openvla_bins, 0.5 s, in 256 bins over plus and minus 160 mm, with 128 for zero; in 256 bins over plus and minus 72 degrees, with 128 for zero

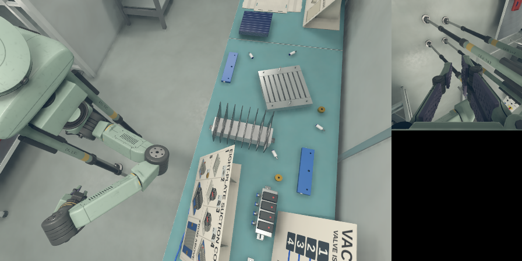R -449 245 805, -30 -9 95, -85 -43 -31, 16. Base. Camera 947, -13 -38 -91

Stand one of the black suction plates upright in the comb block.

153 128 124 111 160 133 34 128 128 128
